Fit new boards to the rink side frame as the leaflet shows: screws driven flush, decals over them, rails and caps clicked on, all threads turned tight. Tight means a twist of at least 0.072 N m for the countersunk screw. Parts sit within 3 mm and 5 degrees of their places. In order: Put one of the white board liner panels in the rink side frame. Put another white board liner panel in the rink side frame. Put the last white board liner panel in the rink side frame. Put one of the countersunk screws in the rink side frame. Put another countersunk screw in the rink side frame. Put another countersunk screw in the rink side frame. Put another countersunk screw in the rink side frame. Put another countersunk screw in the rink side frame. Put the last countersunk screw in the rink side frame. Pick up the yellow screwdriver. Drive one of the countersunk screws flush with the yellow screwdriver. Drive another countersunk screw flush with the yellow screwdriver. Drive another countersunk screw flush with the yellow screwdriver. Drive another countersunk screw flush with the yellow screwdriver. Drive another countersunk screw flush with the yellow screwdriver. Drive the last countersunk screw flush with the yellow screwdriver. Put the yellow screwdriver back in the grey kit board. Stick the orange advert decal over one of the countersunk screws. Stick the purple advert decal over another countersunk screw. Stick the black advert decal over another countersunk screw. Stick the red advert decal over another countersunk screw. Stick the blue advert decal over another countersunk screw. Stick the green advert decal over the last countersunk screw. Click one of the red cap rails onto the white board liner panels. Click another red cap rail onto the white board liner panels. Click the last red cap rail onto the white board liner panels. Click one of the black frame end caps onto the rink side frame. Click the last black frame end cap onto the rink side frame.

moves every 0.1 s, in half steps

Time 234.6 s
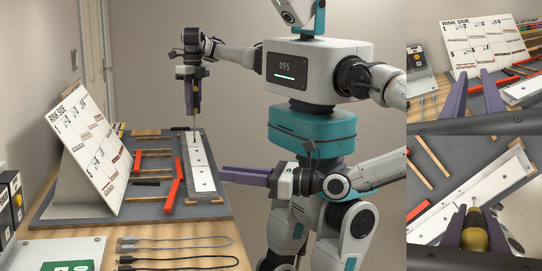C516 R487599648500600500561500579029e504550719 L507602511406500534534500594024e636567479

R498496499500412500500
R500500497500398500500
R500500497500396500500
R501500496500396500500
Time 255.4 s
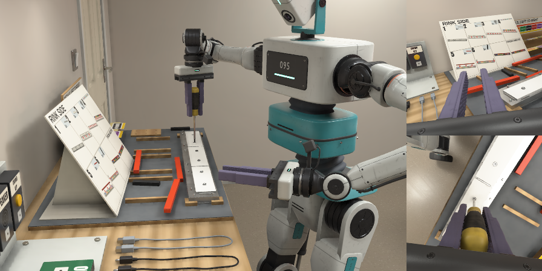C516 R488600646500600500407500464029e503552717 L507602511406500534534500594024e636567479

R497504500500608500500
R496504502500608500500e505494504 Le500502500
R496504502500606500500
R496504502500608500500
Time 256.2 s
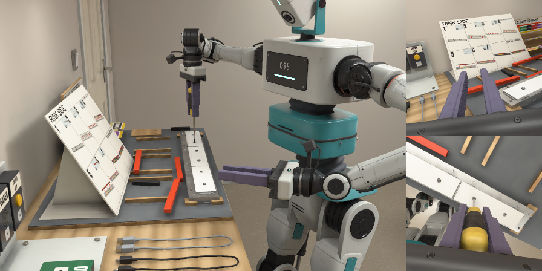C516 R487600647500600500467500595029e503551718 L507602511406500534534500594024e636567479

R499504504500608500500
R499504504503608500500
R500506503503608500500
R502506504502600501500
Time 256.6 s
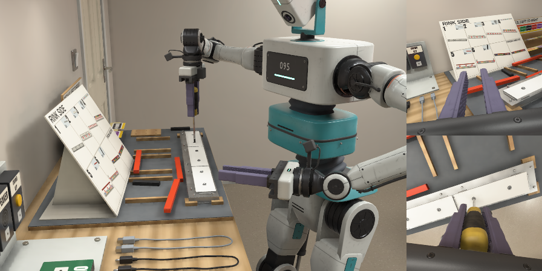C516 R487600647500600500545500589029e504552718 L507602511406500534534500594024e636567479

R502506504500564500500
hold
hold
hold
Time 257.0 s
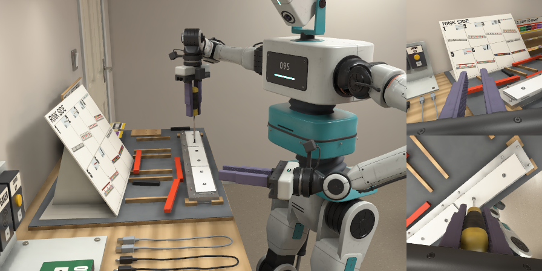C516 R487600648500600500567500574029e504552719 L507602511406500534534500594024e636567479

R500490500500496500500
R501476496500488500500e489488492 Le500502500
R501474488502472501500e483486485
R501488481502454501500
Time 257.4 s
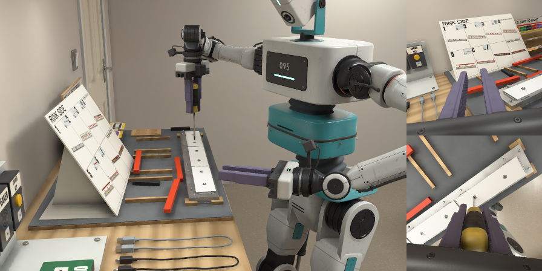C516 R487597647500600500562501578029e503550717 L507602511406500534534500594024e636567479

R503496475501440498500
R503494472500432497500
R503494472500428500500
R503494472499426502500
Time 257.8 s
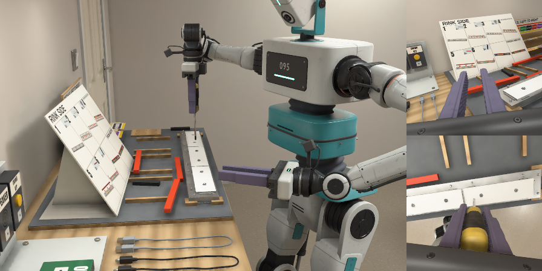C516 R488596641500600501513499599029e497550712 L507602511406500534534500594024e636567479

R502496470499426502500
R502496470500426500500
R504494471500426500500e479492475
R504494471498426499500
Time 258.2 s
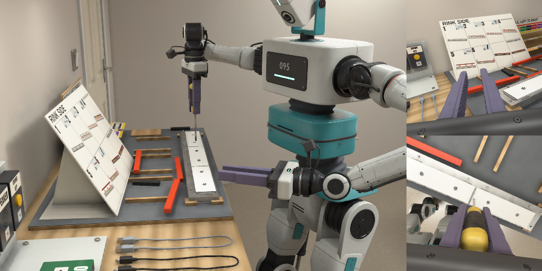C516 R489595635500600500458499591029e492549706 L507602511406500534534500594024e636567479

R502494470498426499500
R502496470500424500500
R504496471500424500500
R503494472500426500500
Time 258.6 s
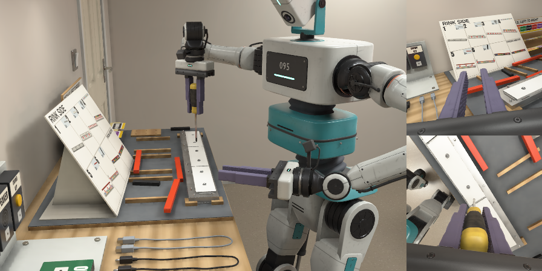C516 R489594628500600500416500554029e487549700 L507602511406500534534500594024e636567479

R503494472500430500500
R502496474500434500500e487490478
R504496478500444500500e493476485
R503496482500456500500
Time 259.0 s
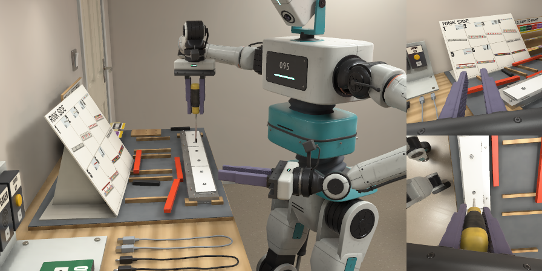C516 R490593623500600500401500512029e484547694 L507602511406500534534500594024e636567479

R501498488500468500500
R500498493498480499500
hold
R500500500500498500500
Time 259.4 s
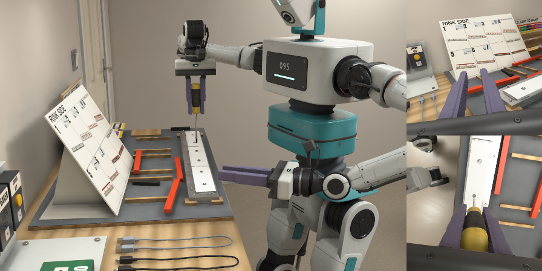C516 R490592621500600500400500491029e483546693 L507602511406500534534500594024e636567479

hold
hold
R501516498500496500500
R503530500499492502500
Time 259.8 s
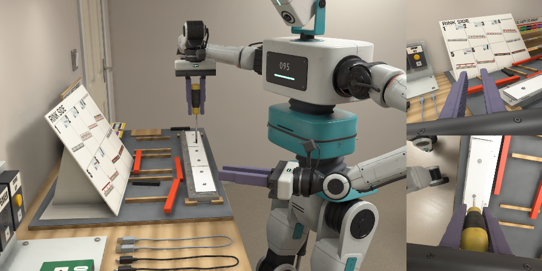C516 R490593621500600500400500491029e483547693 L507602511406500534534500594024e636567479

R502530501
R500522500500498500500
R500516500
R500512500500506500500
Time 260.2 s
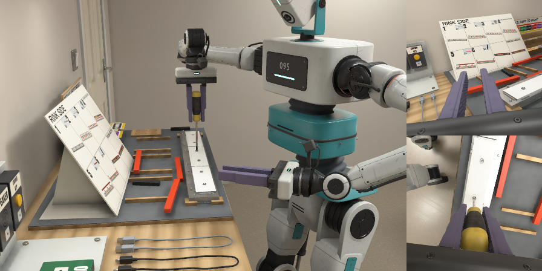C516 R490599621500600500401500487029e483549694 L507602511406500534534500594024e636567479

R498508499500544500500
R497506500500586500500
R496504499500606500500
R496504502500610500500e504490505
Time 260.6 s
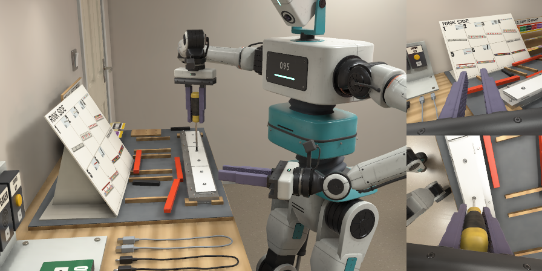C516 R490600621500600500408500539029e483549694 L507602511406500534534500594024e636567479

R496504502500608500500
R498504503499608502500
R498504503500610500500
R498504503500610500500
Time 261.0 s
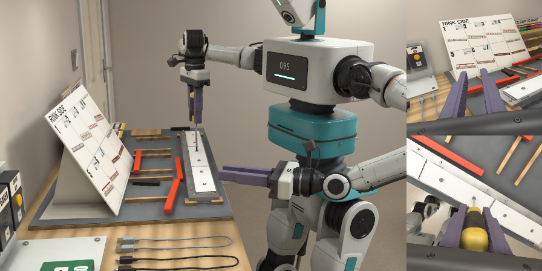C516 R489600621500600500455500589029e484548695 L507602511406500534534500594024e636567479

R499504504500610500500e505488506
R499504504500610500500
R501504506500610500500
R502504504502602501500
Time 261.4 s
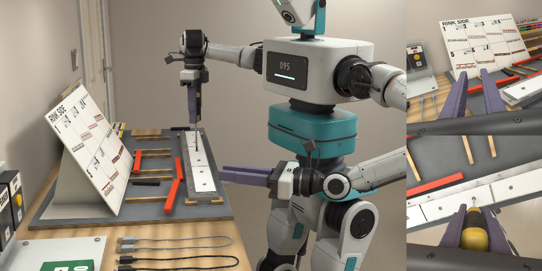C516 R489600622500600500544500590029e485546696 L507602511406500534534500594024e636567479

R500504503502564501500
hold
R499504502500504500500
hold
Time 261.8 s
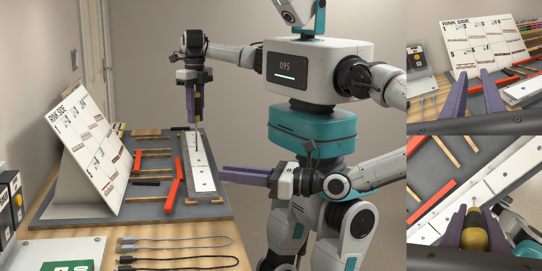C516 R489600622500600500567500574029e485546696 L507602511406500534534500594024e636567479

hold
R500498500502490501500
R500492500502474501500
R498492499500442500500
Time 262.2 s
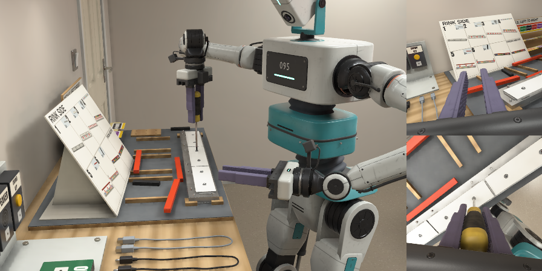C516 R489599622500600500560500580029e485545696 L507602511406500534534500594024e636567479

R497496498500412500500
R500500497500398500500
R501498496500396500500e498500496
R501498496500396500500
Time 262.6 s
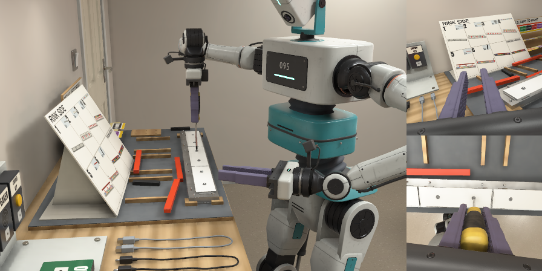C516 R489599622500600500493500600029e484547695 L507602511406500534534500594024e636567479

R501500496500396500500
R502500497500396500500
R502500497500396500500
R502500497500396500500e498502496
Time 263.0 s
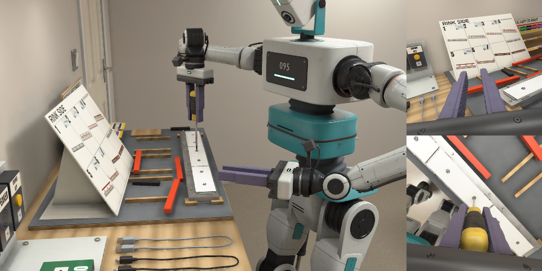C516 R490598621500600500425500566029e484548694 L507602511406500534534500594024e636567479

R503500500500396500500
R503500500500396500500
R504500501500396500500
R504498501500396500500
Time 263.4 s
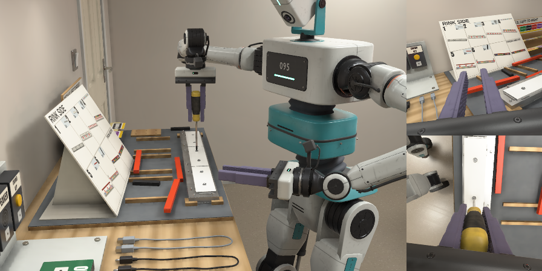C516 R490599621500600500400500493029e483550693 L507602511406500534534500594024e636567479

R504500501500396500500
R503500502500396500500e501500498
R503500502500396500500
R502498504500396500500
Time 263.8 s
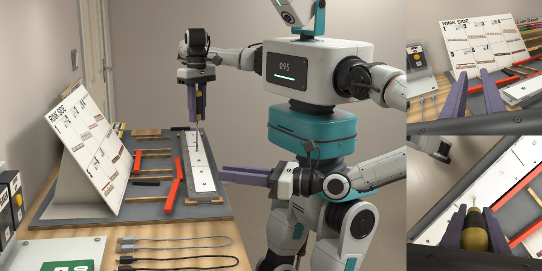C516 R491598621500600499434499425029e483551694 L507602511406500534534500594024e636567479

R502500504500396500500
R500500503500396500500
R500500503502394501500
R499500504502394501500e502492504
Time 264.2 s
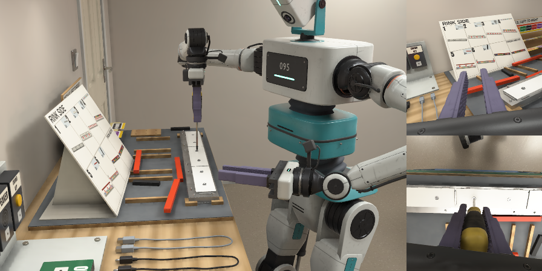C516 R491598622500600499497499400029e483553694 L507602511406500534534500594024e636567479

R499500504500396500500e505484506
R498500503500396500500
R498500503500404500500
R499504502500440500500
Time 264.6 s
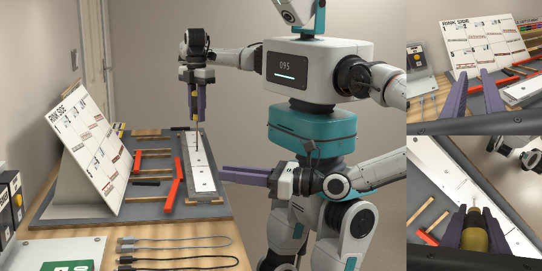C516 R491599623500600500574499433029e484552695 L507602511406500534534500594024e636567480

R500508500500486500500
R501508498502540501500e500494503
R504506498500584500500e502488501
R502504497501604498500
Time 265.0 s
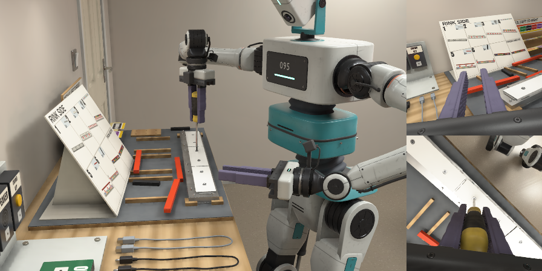C516 R491600622499600500557500418029e484551695 L507602511406500534534500594024e636567479

R502504497500608497500
R501504498498608499500
R502504497500608500500
R501504496501608498500
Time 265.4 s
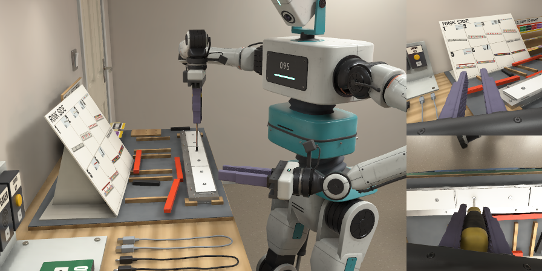C516 R491600622499600500481499402029e484551694 L507602511406500534534500594024e636567479

R498504496500608497500e501488498
R497504498498608499500
R498504499500608500500
R497504498500608500500
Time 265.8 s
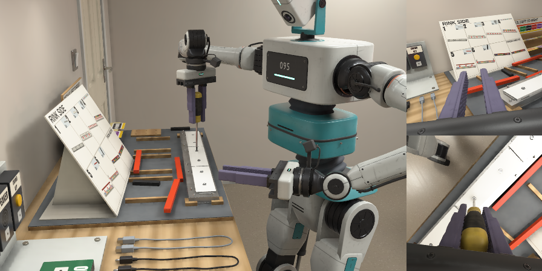C516 R491600621500600500416500445029e484549694 L507602511406500534534500594024e636567479

R497504498500608500500
R496504499500608500500
R496504499500608500500e502490507
R496504502500608500500
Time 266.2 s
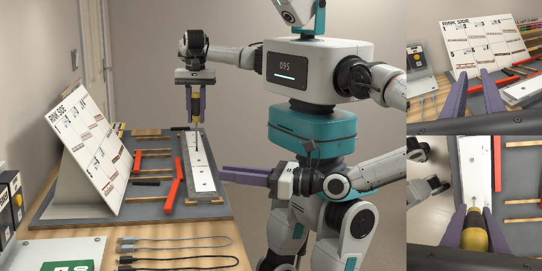C516 R490600621500600500402500522029e484547694 L507602511406500534534500594024e636567479

R496504502499608502500
R496504502500608500500
R496504502500608500500
R498504503500608500500e505488504
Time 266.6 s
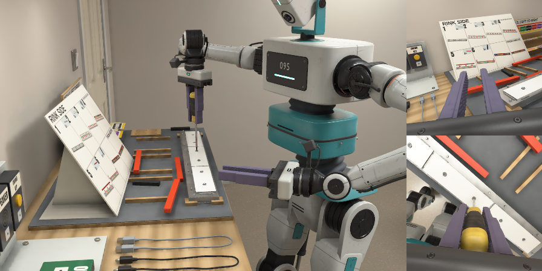C516 R489600621500600500448500585029e484546695 L507602511406500534534500594024e636567479

R499504504500608500500
R499504504500610500500
R499504504502608501500
R502504504502608501500
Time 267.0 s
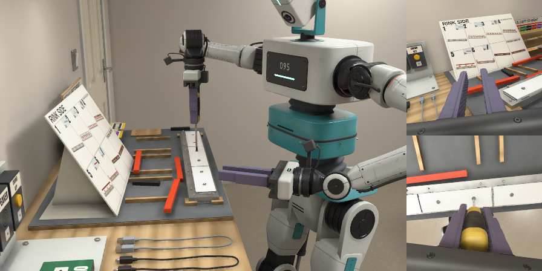C516 R489600622500600500525500597029e485545696 L507602511406500534534500594024e636567479

R502504504500602500500
R500504503500564500500
hold
hold
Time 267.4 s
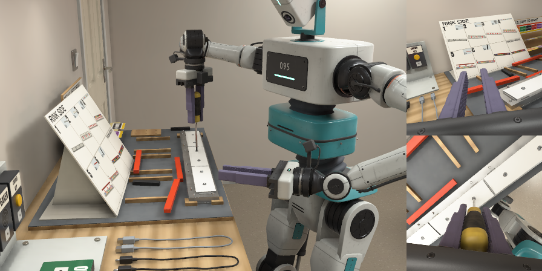C516 R489600622500600500567500574029e486544697 L507602511406500534534500594024e636567479

hold
R499498502500490500500
R499492502500474500500
R498492499502442501500e498494496
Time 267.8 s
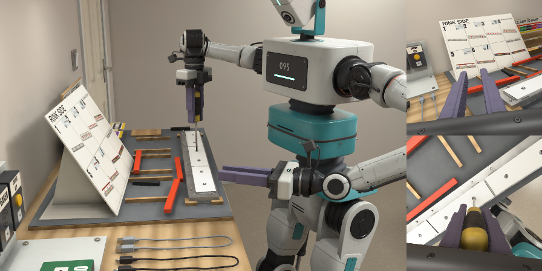C516 R489599622500600500562500578029e486544697 L507602511406500534534500594024e636567479

R498496496502412501500e496496492
R499498494500400500500
R501500496500396500500
R501500496500396500500
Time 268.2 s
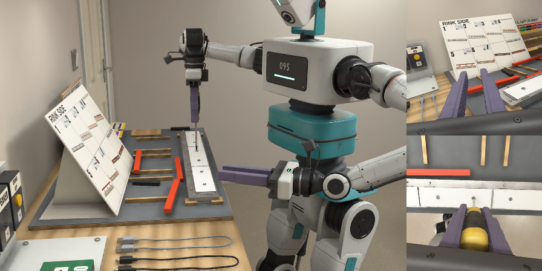C516 R489599622500600500503500600029e485545695 L507602511406500534534500594024e636567479

R501500496500396500500
R502500497500396500500e498502499
R504500498500396500500
R504498498500396500500
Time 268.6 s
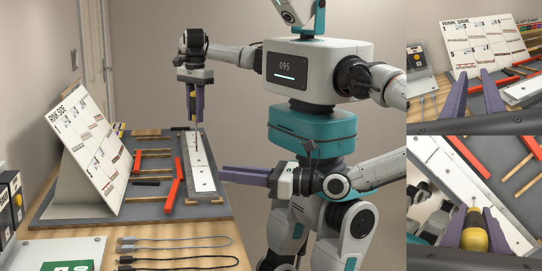C516 R490599621499600500425499566029e484546694 L507602511406500534534500594024e636567479

R503500500500396500500
R503500500500396500500
R503500500500396500500
R503500500500396500500e500502500
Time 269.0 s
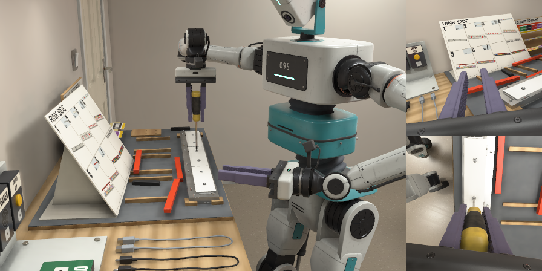C516 R490599621499600500400499493029e484548694 L507602511406500534534500594024e636567479

R504500501501396498500
R503498502500396500500
R503500502500396500500
R502500504500396500500
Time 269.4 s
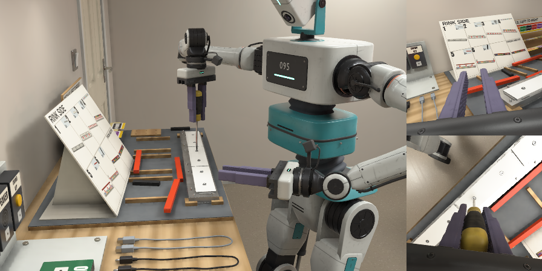C516 R491599621500600499434499425029e484550694 L507602511406500534534500594024e636567479

R502500504500394500500e502502501
R500500503502396501500
R500500503502396501500
R499500504500396500500
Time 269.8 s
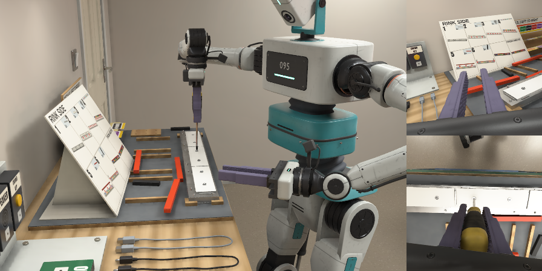C516 R491599622500600500507500400029e484551694 L507602511406500534534500594024e636567479

R499500504500396500500
R499500504500396500500
R499500502500402500500e501502498
R499504502502438501500
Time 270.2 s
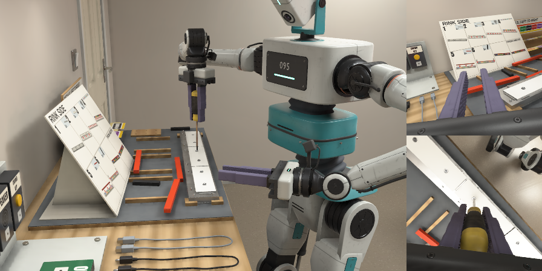C516 R491599623500600499568499427029e484553695 L507602511406500534534500594024e636567479

R499508502502486501500
R500508500500542500500
R503506500500584500500
R502504497501604498500
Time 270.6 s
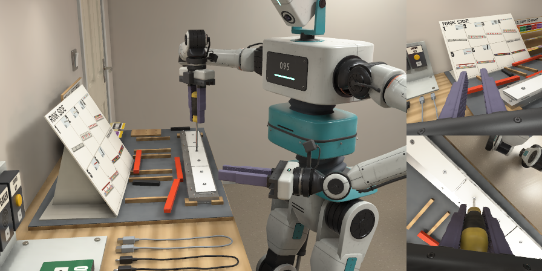C516 R491600622500600499565500424029e484553695 L507602511406500534534500594024e636567479

R502504497501608498500e500488497
R501504496500608500500
R501504496500608500500
R500504497498608499500
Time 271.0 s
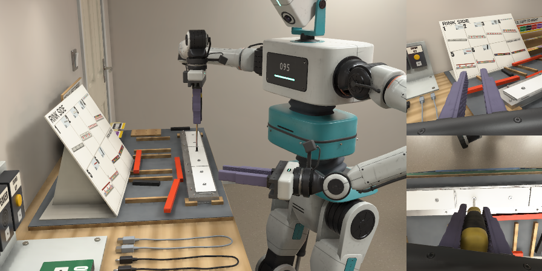C516 R491600621499600500481500402029e483551694 L507602511406500534534500594024e636567479

R500504497498608499500
R498504496500608500500
R498504496500608500500
R497504498498608499500e503488502
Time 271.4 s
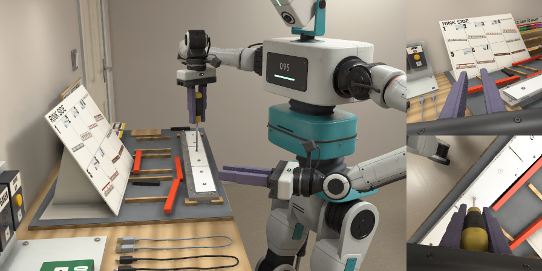C516 R491600621499600500416500445029e483550693 L507602511406500534534500594024e636567479

R496504499498608499500
R496504499500608500500
R496504499500608500500
R497504500500608500500
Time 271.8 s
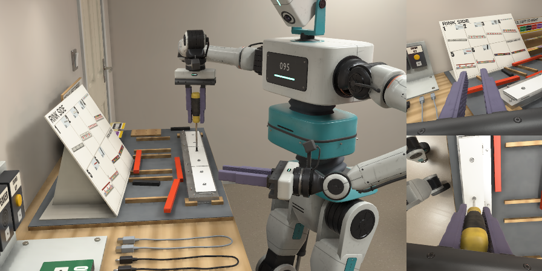C516 R490600621500600500402500522029e484548694 L507602511406500534534500594024e636567479

R496504502500608500500
R496504502500608500500e504490505
R498504503500608500500
R498504503500608500500
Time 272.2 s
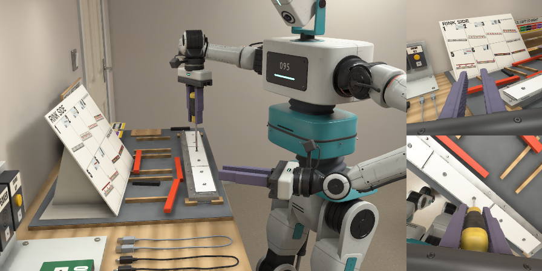C516 R489600621500600500440500580029e484547695 L507602511406500534534500594024e636567479

R499504504500608500500
R499504504500608500500
R499504504502608501500
R500504503502608501500e502490504
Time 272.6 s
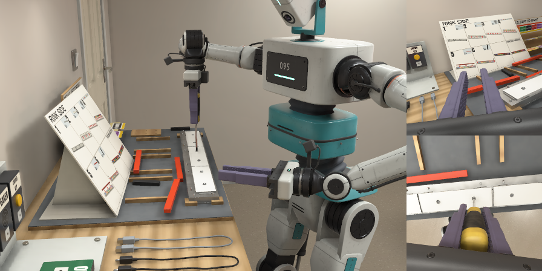C516 R489600622500600500525500597029e485546696 L507602511406500534534500594024e636567479

R502504504500602500500
R500504503500564500500
R499504502500524500500
hold
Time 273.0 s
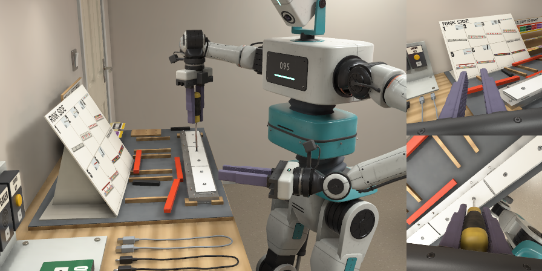C516 R489600622500600500567500574029e486545697 L507602511406500534534500594024e636567479

hold
R500498500502490501500
R500492500502472501500
R498492499500442500500
